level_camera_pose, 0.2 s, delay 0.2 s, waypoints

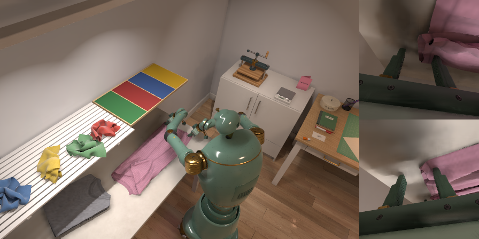R 209 1503 1364, -44 85 30, -58 -1 -82, 50. L 20 1502 1478, -48 81 34, -58 -1 -82, 50. Base. Camera 2302, 5 70 71, 100 -8 0
R552876591456585530442499418050 L505876620452581534442499418050 B500500500

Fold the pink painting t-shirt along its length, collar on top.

R551876590456585530442499418040 L504876619452581533442500418040
